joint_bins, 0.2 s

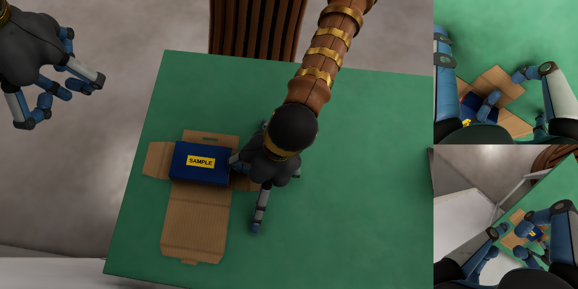R joints 61 79 -117 107 71 -68 -38, 594 -329 264, 0 0 -100, 0 100 0, 15, tips 0 0 179, 34 0 132, 0 34 132, -34 0 132. L joints -6 15 -12 66 8 -79 -73, 615 68 2, 0 -9 -100, 0 100 -9, 39, tips 0 29 162, 140 0 163, 0 -29 162, -140 0 163. Torso joints 659. Base. Camera 833 14 708, -37 -9 -93, -16 99 -3

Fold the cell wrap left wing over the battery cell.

128 128 128 128 128 128 128 20 128 128 128 128 128 128 128 128 128 128 128 128 129 128 128 129 127 127 128 45 128 128 128 124 128 131 128 128 128 131 128 131 128 128 128 128
